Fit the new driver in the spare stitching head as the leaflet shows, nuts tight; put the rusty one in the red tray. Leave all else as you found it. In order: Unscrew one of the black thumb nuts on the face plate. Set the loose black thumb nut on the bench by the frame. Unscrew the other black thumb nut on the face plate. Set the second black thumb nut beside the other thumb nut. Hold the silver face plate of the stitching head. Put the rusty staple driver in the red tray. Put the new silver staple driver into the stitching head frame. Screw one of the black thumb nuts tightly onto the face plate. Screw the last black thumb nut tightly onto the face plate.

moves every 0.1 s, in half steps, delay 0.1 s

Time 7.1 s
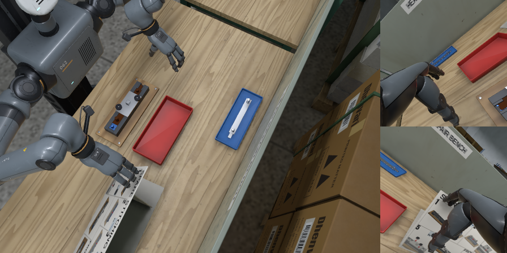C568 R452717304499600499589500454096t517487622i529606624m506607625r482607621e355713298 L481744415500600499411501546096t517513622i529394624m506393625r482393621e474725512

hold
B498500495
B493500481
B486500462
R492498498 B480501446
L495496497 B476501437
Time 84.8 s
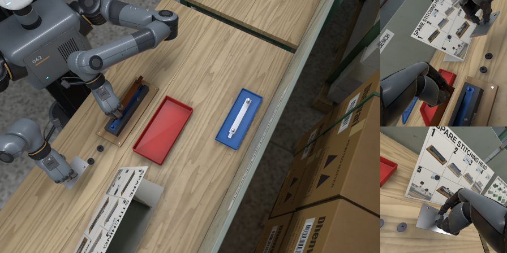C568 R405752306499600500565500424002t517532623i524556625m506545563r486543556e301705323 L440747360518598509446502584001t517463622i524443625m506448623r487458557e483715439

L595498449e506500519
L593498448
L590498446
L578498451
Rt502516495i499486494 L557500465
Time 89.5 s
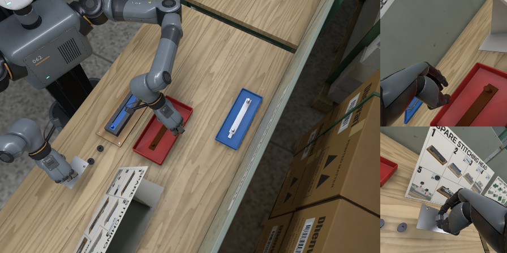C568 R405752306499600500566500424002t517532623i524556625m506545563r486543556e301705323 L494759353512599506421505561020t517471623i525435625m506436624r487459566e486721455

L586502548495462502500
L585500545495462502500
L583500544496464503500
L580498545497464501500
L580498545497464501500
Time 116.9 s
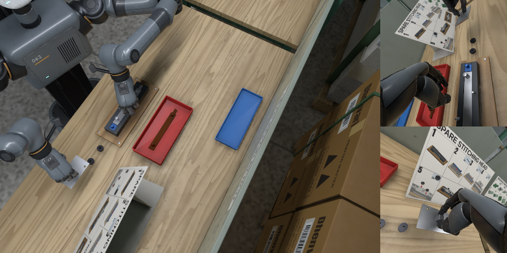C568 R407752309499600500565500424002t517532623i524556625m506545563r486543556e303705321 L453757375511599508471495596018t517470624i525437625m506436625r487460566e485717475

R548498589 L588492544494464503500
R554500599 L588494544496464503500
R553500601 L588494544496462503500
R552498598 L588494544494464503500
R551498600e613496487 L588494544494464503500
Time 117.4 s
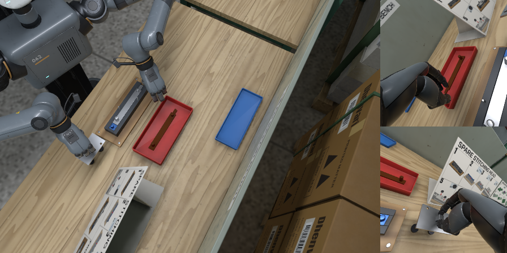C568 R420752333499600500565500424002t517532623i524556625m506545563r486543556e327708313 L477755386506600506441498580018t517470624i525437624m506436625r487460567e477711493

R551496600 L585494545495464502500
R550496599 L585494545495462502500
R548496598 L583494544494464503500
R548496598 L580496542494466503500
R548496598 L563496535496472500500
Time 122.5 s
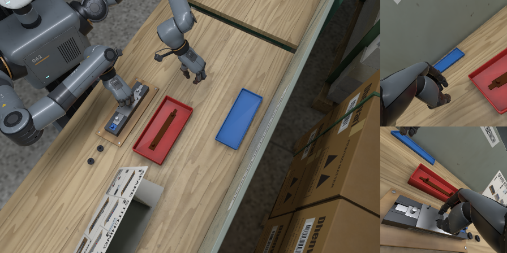C568 R444766382499599488571493430004t517531623i525559625m506545563r486543556e382707329 L508753402500600500411501546018t517470624i525437624m506436625r487460567e469705502

R498472499t500497500i500502500
R498468499t500492500i501510499m500499504r500499504
R498470499t500489500i501514499m500498507r500499505
R500480500t500492500i501511500m500499508r500500506e496482503
Rm500500506r500499506
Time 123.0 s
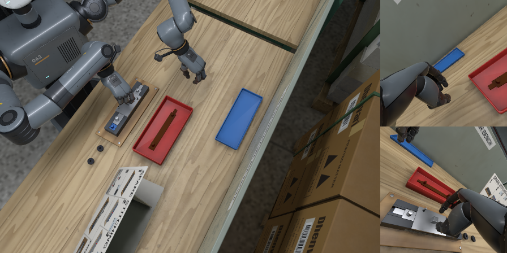C568 R444759381499599489571493430019t517521623i526570625m506543568r487542560e381703329 L508753402500600500411501546018t517470624i525437624m506436625r487460567e469705502

Rm500501505
Rr500499503
hold
Rt500497501i500505501m500500505
Rt500487502i501516502m500504522r500500501
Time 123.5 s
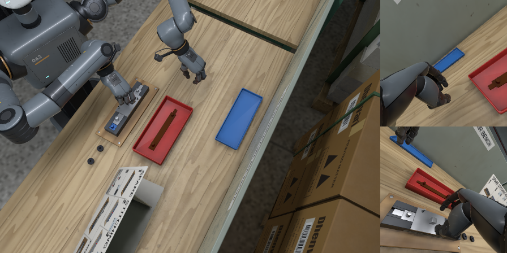C568 R444759381499599489571493430024t517518623i526574625m506544576r487541566e381702329 L508753402500600500411501546018t517470624i525437624m506436625r487460567e469705502

Rt500477500i502523500m500527542
Rt500474498i503526497m500552543
Rt500481497m500555525
Rm500534506
Rm500517499
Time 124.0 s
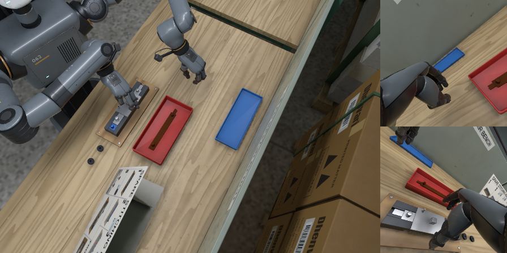C568 R444759382499599489571493430096t516489622i529605624m506600625r487541567e381702329 L508753402500600500411501546018t517470624i525437624m506436625r487460567e469705502

hold
Ri500501500
Rm500501500
Rt500503501i500499500m500499500
R493500487500498500500t500511502i499495501m500493500
R484500471502496501500t500517501i499491500m500488500
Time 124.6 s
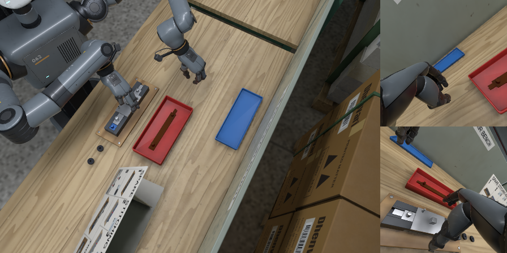C568 R444759381499599488571493430096t517489623i529603625m506606624r487541567e380702329 L508753402500600499411501546018t517470624i525437624m506436625r487460567e469705502

R469498447504492500500i499490499m500488500
R454496424504488500500t500509500m500488500
R446498410504488500500t500510500i499492499m500488500
R444502405504488500500t500510500i499489500m500488500
R446500406504486500500t500509500i499486500m500488500
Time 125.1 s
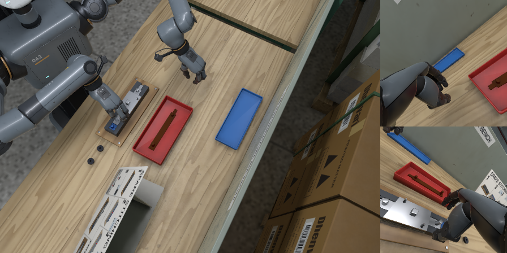C568 R433759363500600492577495437061t517510624i527588624m506587624r487541567e352704315 L508753402500600499411501546018t517470624i525437624m506436625r487460567e469705502

R445498407505486503500t500503500i499489500m500489500
R444498409505486503500t500502500i500495500m500495500
R446498410504486500500t500502500i500497500m500497500
R446500410504488500500t500503500
R444500409504488500500t500500499i500500501
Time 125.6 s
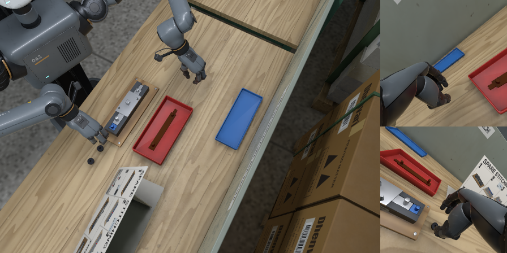C568 R418758339500600496585498448042t517516624i526575624m506575625r487541567e314705316 L508753402500600499411501546018t517470624i525437624m506436625r487460567e469705502

R450516419504488500500t500505499i500498500m500497499r500500499
R462538435504490500500t500502500i500499500m500499500r500499500
R477550458t500505500i500497500m500498500r500500499
R491548482t500500501i500501500m500501500r500500501
R501534498i500501500m500501500
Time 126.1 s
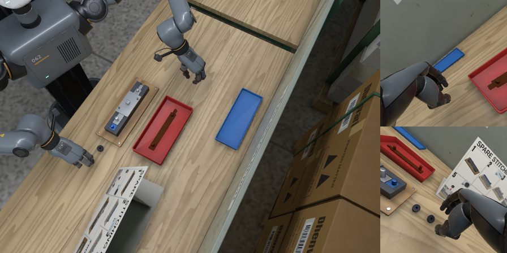C568 R408766322500600500589500454035t517521623i526573625m506573624r487540566e299706323 L508753402500600500411501546018t517470624i525437624m506436625r487460567e469705502

R501516503
hold
hold
hold
hold
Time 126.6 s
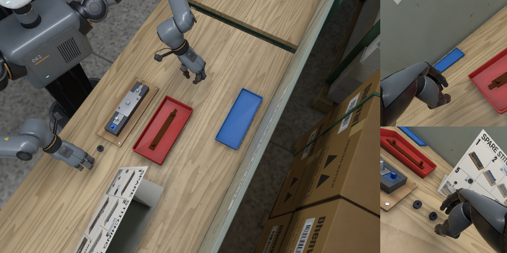C568 R408770322500600499589500454038t517520624i526574625m506574624r487540567e300706322 L508753402500600500411501546018t517470624i525437624m506436625r487460567e469705502

hold
R508510502
R518522505
R521534507
R520540506
R512534504
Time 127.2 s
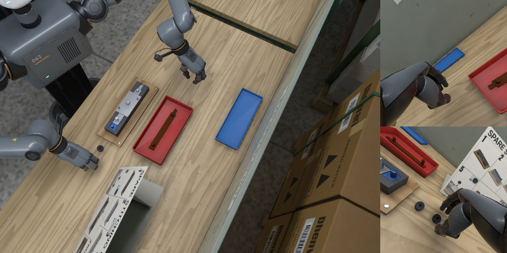C568 R412775323500600500589500454038t517520624i526574625m506574624r487540567e304709320 L508753402500600500411501546018t517470624i525437624m506436625r487460567e469705502

R504522502
R500510500
hold
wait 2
Rt500507499i499494500m500495500
Rt500513500i499489500m500489501
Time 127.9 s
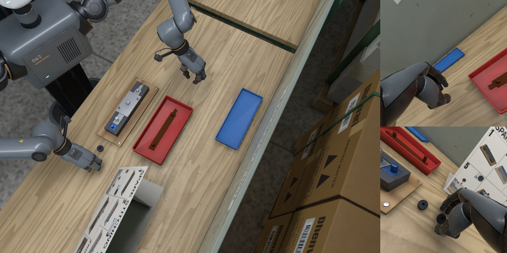C568 R413779323500600499589500454037t517520624i526574625m506574624r487540567e306711318 L508753402500600500411501546018t517470624i525437624m506436625r487460567e469705502

Rt500513500i499488500m500489500
Rt500510500i499489500m500489500
Rt501504498i500497499m500498499r500500499
Rt502512495i500494497m500497497r500500497
Rt503520492i499490496m500494496
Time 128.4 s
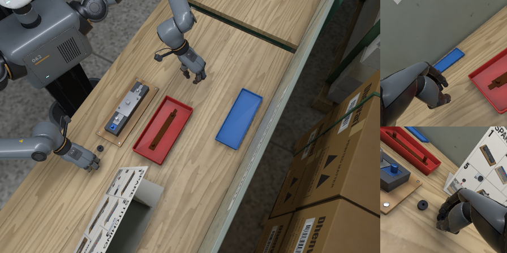C568 R413779323500600499589500454017t516529624i525564625m506562625r487540567e306711318 L508753402500600500411501546018t517470624i525437624m506436625r487460567e469705502

Rt502516495i499491497m500495498r500500497
Rt501511497i499492498m500497499r500500497
R500500500t501510497r500500497
R500490500m500496498r500500497
R500472500r500500497
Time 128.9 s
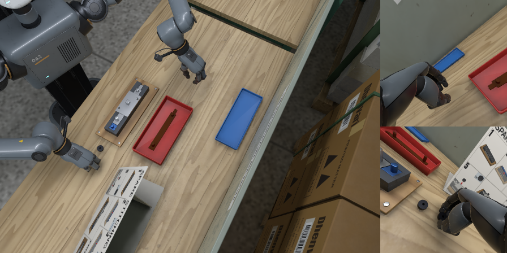C568 R413779323500600499589500454016t516531623i525565625m506563624r487540562e306711318 L508753402500600500411501546018t517470624i525437624m506436625r487460567e469705502

R501448498
R501426498m500497499r500501497e492472511
R510422512
R525436538t502512496i499491497
R538460561t502511497r500501499
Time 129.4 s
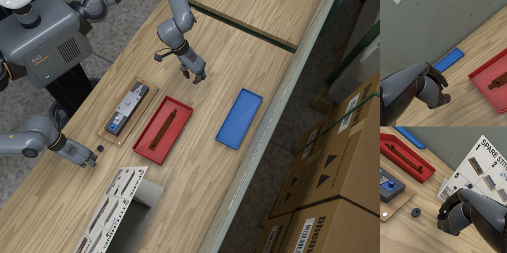C568 R414763325500600499589500454016t516531623i525565625m506562624r487541557e307706319 L508753402500600500411501546018t517470624i525437624m506436625r487460567e469705502

R547482577i499492497
R553496584t502513496i499491497m500496498r500501499
R556498586500498500500t502515495i499490497m500495498
R558498587t502517495i499489497m500494498e613498487
R556498586
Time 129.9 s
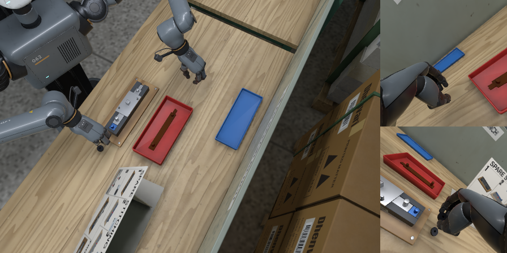C568 R428759346499600500589500455016t517531623i525564624m506562623r486543556e332707312 L508753402501600500411501546018t517470624i525437624m506436625r487460567e469705502

R555500588
R555502588
R557502589
R555500588
R553500587
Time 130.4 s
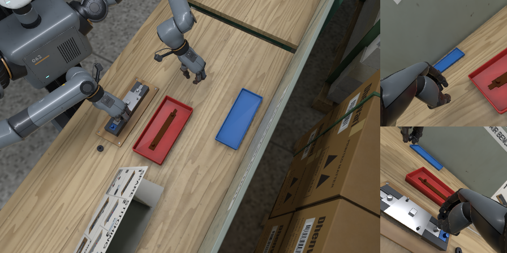C568 R444760370499600500589501455015t516532623i525565625m506562624r486543556e363706318 L508753402500600500411501546018t517470624i525437624m506436625r487460567e469705502

R553500584
R541506567
R524518540
R509520516
Rt502513496i499490497m500495498
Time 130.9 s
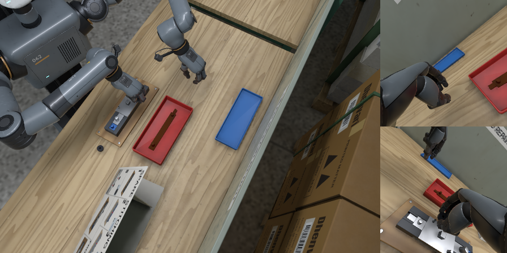C568 R454762387499600499589500455015t516532623i525565625m506562624r486543556e380707327 L508753402500600499411501546018t517470624i525437624m506436625r487460567e469705502

Rt502510497i499491497m500497498
hold
Rm500497499
R500500500i499492498
hold
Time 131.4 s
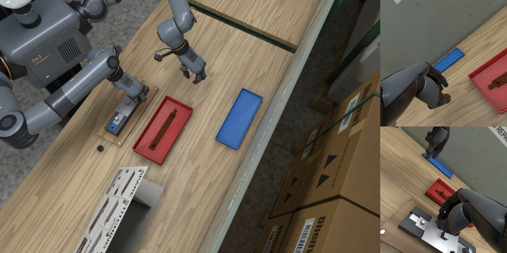C568 R454763387500600499589500455016t517531623i525564624m506562623r486543556e379707327 L508753402500600499411501546018t517470624i525437624m506436625r487460567e469705502

hold
hold
hold
R495502502
R492504502
R495502502
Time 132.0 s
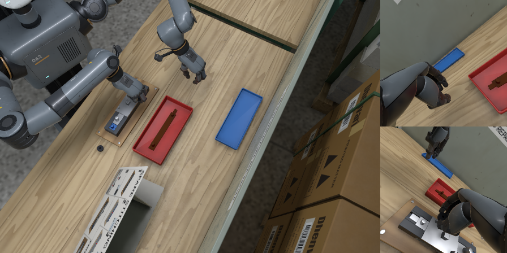C568 R454763387500600500589500455016t517531623i525565625m506562624r486543556e379707327 L508753402500600500411501546018t517470624i525437624m506436625r487460567e469705502

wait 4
R499500502
hold
R499502502
R499502502
R499504502
R500504500
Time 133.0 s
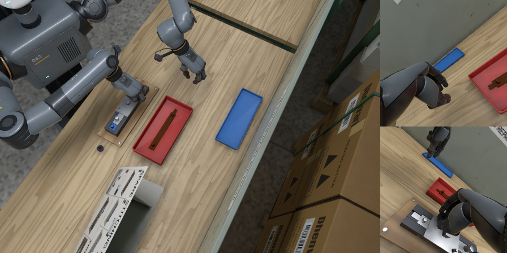C568 R453764388500600499589500455016t517531623i525565625m506562624r486543556e380707327 L508753402500600500411501546018t517470624i525437624m506436625r487460567e469705502

R500506500
R500508500
R499510502
R499508502
R499506502
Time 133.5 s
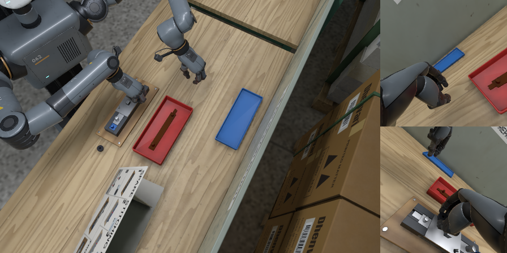C568 R453766388500600499589500455016t517531623i525565625m506562624r486543556e380708327 L508753402500600500411501546018t517470624i525437624m506436625r487460567e469705502

hold
Rt501512497i499490497
Rt501514496i499489496m500496498
Rt502516495i499488496m500494498
Rt501508498i500494498m500497499
R499496502t501500500i500501500m500500501
Rt500499500i500501500m500501500
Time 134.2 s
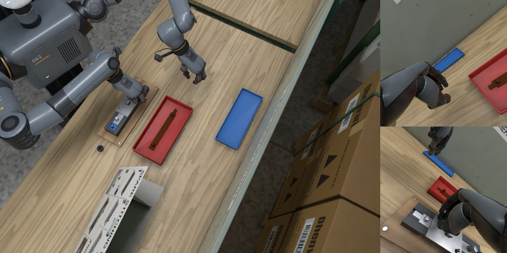C568 R453767388500600499589500455016t516532623i525564624m506563624r486543556e380708327 L508753402500600500411501546018t517470624i525437624m506436625r487460567e469705502

R499496502t500498500i500501500m500502500
R502498513t500498500i500502500m500502499
R507500533t500497500i500502500m500502500
R502502547t500491500i501508500m500508499r500499504
R492502545t500486500i501512500m500513499r500499505
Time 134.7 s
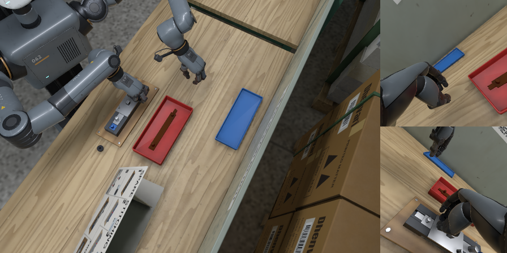C568 R454766392500600500589500455026t516528623i525569625m506571625r486543556e384708330 L508753401500600500411501546018t517470624i525437624m506436625r487460567e469705502

R482500525t501488500m500512498r500500506
R480500494m500506500r500499506 L498498499
R483500477m500500501
R485500474t500498500r500499503
R483500473499502502500m500495500
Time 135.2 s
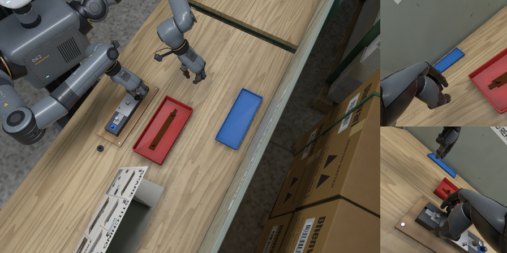C568 R451766394500600500590500456052t517514623i527580625m506586625r487541565e382707329 L508753402500600499411501546018t517470624i525437624m506436625r487460567e469705502

R478500473m500492499r500500501
R476500473m500490499
R472502476m500490499
R472500476i499492500m500493499
R475500475i499487500m500501500
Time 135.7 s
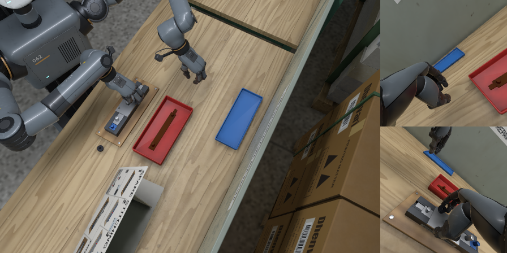C568 R446766387500600499589500455054t517513623i528590624m506577624r487541566e375707324 L508753402500600499411500546018t517470624i525437624m506436625r487460567e469705502

R492500480i499486500m500503500
R523500487i499489499m500504500
R547500514i500499500
R553498558i500503500
R537496576i500504500
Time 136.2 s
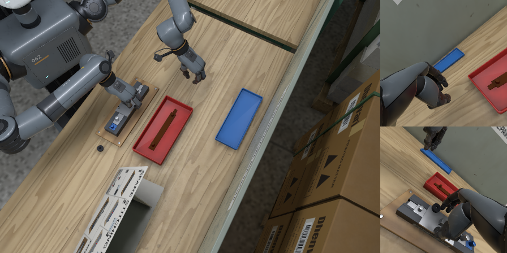C568 R450766386499600500589500454049t517513623i526577624m506580624r487541566e380707327 L508753401500600500411501546018t517470624i525437624m506436625r487460567e469705502

R508498561i500503500
R488500527
R480502494
R483502477
R485500472
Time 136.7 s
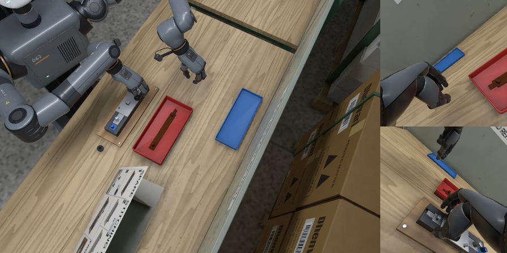C568 R451766395500600499589500455051t517513623i527580624m506582624r487541566e384707330 L508752402500600499411501546018t517470624i525437624m506436625r487460567e469705502

R483500468m500496500
R477500470m500493500
R476500473m500492499
R474502477i500497500m500492499
R472502476i499492500
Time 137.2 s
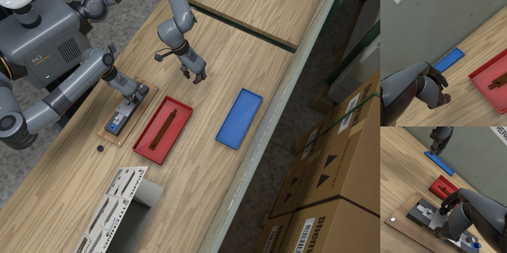C568 R447766388500600499589500455054t517513623i527588624m506579624r487541566e377707325 L508753402500600499411500546018t517470624i525437624m506436625r487460567e469705502

R472502476i499488500m500501500
R491502479i499487500
R524502488i499489500
R548500516i500499500m500501500
R552500559i500503500
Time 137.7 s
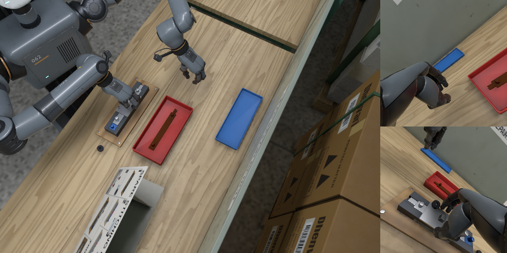C568 R447767383500600499589500454048t517513623i526575624m506579624r487541566e376707324 L508752402501600500411501546018t517470624i525437624m506436625r487460567e469705502

R533500574i500504500
R505500559i500503500e540504532
R486498527
R483500493
R485500476
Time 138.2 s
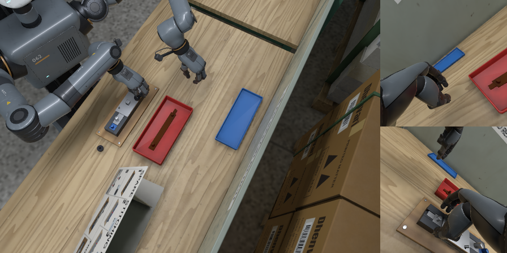C568 R452766397499600499589500455050t517513623i527580624m506580624r487541566e386708332 L508753402500600499411501546018t517470624i525437624m506436625r487460567e469705502

R485502472
R482502470
R477502470m500494500
R477502472m500491499
R475500475i500497500m500491499
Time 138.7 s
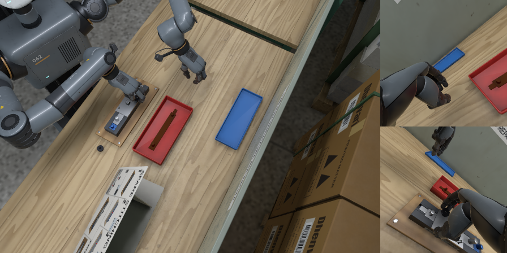C568 R448767390500600499589500455055t517513623i527585625m506584625r487541566e378707326 L508753402500600500411500546018t517470624i525437624m506436625r487460567e469705502

R472500476i499492500
R470500475i499489500m500501500
R489500478i499487500
R523500487i499489500m500503501
R547502514i500499500
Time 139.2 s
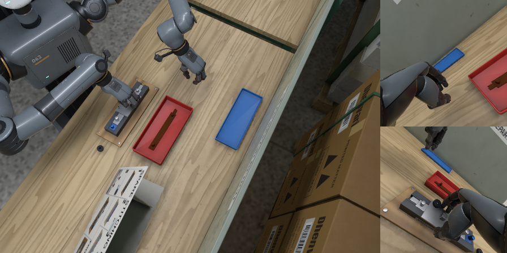C568 R444766383500600499589500455048t517513623i526577624m506579624r487541566e373708322 L508752401501600500411501546018t517470624i525437624m506436625r487460567e469705502

R553502558i500503500m500501500
R537500576i500504500
R508498561i500503500
R488498527
R482498495
